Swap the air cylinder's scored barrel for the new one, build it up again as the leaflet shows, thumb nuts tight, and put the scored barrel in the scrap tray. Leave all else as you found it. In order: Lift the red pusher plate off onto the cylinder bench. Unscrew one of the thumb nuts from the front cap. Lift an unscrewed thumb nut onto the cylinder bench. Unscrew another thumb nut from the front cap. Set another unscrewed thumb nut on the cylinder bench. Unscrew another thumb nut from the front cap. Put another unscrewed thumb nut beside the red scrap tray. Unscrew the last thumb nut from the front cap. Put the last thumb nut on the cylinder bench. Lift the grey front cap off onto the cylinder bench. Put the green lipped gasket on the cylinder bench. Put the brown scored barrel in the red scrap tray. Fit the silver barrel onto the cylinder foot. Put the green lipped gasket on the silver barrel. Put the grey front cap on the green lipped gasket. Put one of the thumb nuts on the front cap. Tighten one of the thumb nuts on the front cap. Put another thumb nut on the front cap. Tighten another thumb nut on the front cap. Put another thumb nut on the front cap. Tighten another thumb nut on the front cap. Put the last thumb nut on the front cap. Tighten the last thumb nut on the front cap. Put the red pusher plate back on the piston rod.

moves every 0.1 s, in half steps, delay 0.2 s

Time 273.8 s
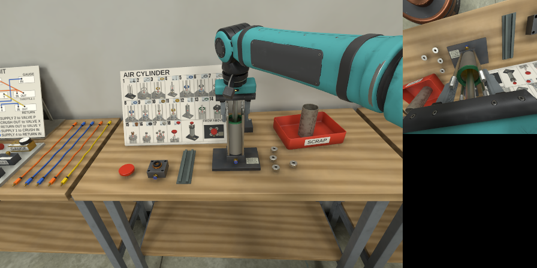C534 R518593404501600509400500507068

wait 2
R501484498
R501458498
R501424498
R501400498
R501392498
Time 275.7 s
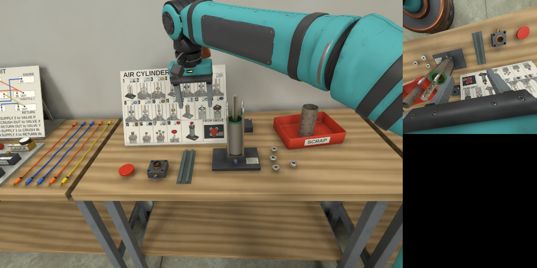C534 R484580399501600506400501507074

R390586481495500501500
R396592483
R404598482495500501500
R416602485
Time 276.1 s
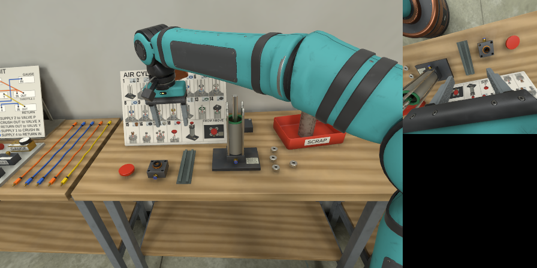C534 R466593396501600503400501507074

R431604487496500502500
R452594490496500502500
R472574493
R489546496
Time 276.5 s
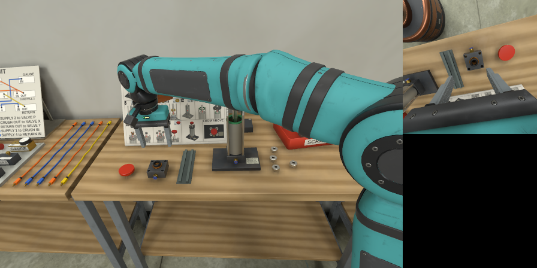C534 R453610395501600501400501507074

hold
hold
hold
R501498498
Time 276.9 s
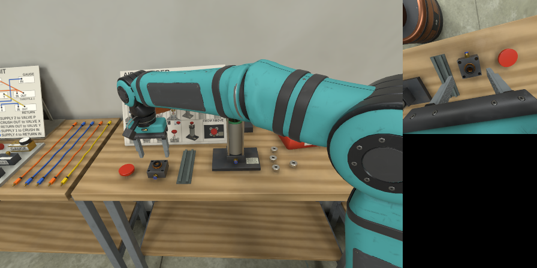C534 R451616394500600500400500507074

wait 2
R501518498
R501538498
R501560498
R501568498
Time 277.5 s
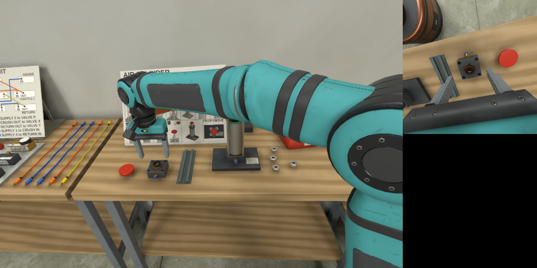C534 R451619394500600500400500507074

R503566499
R503552499
R503534499
hold
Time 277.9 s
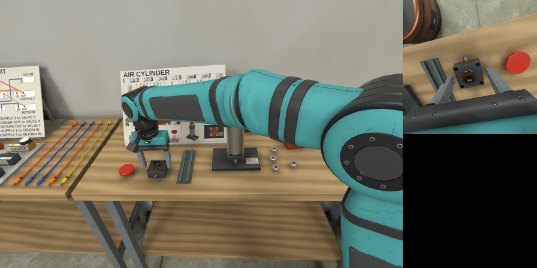C534 R451630394500600500400500507074

hold
R501498498500500500460
R501498498500500500460
R501498498500500500460
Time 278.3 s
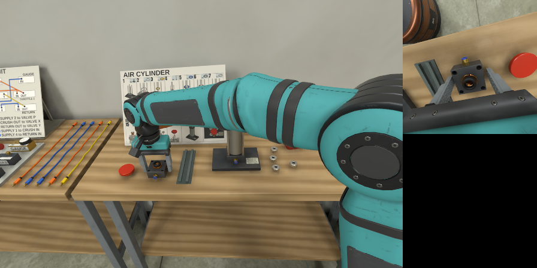C534 R451632394500600500400500507061

R503498499500500500490
R503498499499500502490
R503498499499500502490
hold
hold
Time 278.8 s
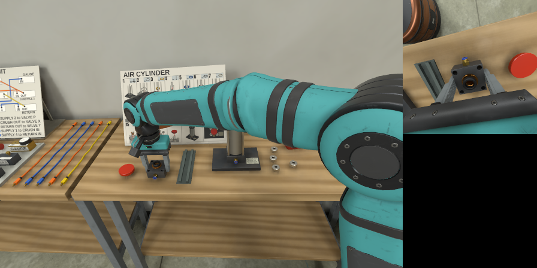C534 R451632394500600500400500507059

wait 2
R501478498
R504458498
R510432499
R521416501
R539396505
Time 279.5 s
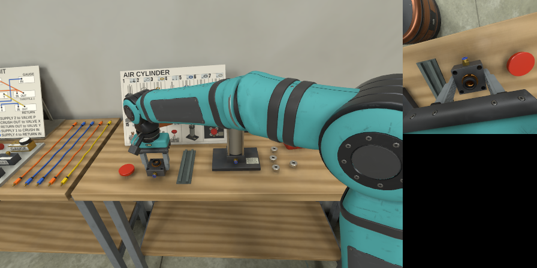C534 R451627394500600500400500507059

R561384506
R580378510
R591380512
R597382513
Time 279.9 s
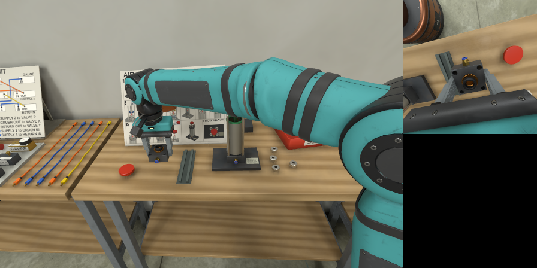C534 R459611395499600500400499507059

R601384514501500498500
R606386514
R608390513
R610392514
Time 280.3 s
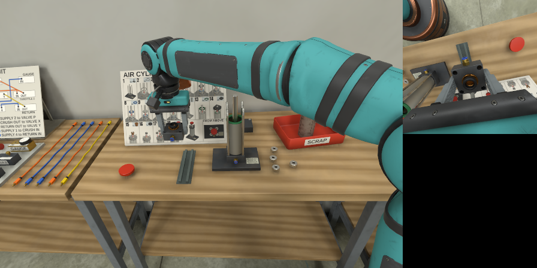C534 R475593398500600500400500507059

R613394514
R615396515
R619402515
R621408516
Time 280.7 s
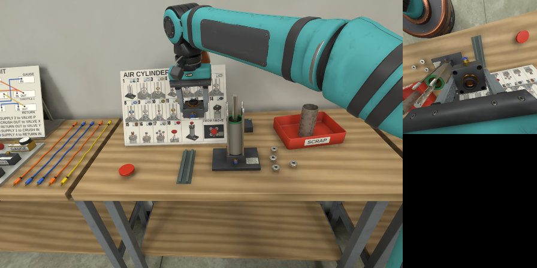C534 R492576400500600500400500507059

R619418515
R606442514
R586468512
R556500508
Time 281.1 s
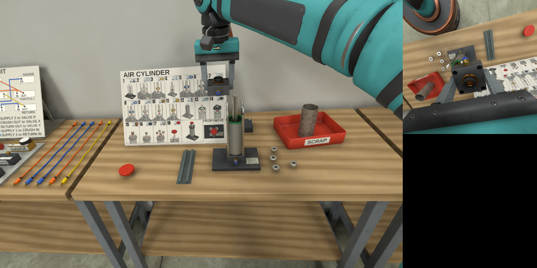C534 R511563402499600500400499507059

R533522503
R513524501
hold
hold
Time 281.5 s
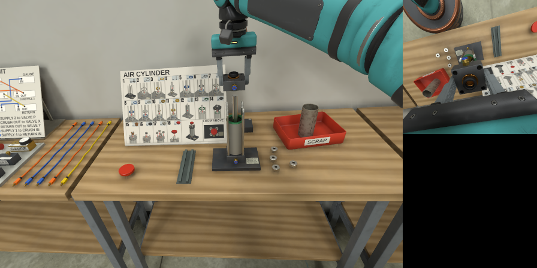C534 R518565404500600500400500507059

hold
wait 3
R502508497
R502518497
R502528497
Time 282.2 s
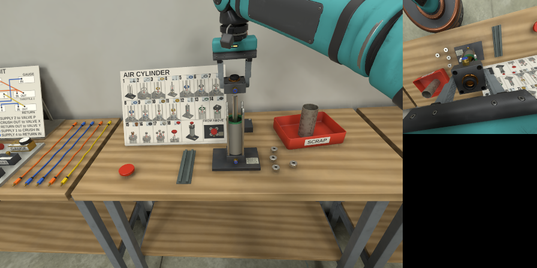C534 R518566404500600500400500507059

R502530497
R502532497
R502532497
R501534498
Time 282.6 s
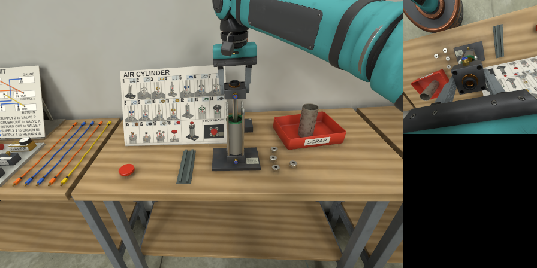C534 R518571403500600500400500507059

R501534498
R501530498
R502524497
hold
